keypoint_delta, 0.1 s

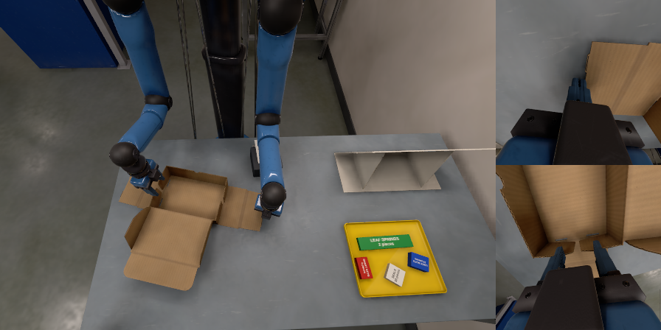R -331 806 326, 9 100 -3, -18 -1 -98, 56. L 87 879 246, -1 100 3, -96 -2 28, 3. Base. Camera 894, 1 89 46, 100 -2 0

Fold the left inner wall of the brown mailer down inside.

R499513499503499506501501497 L502496520484498464493499462 B500500500
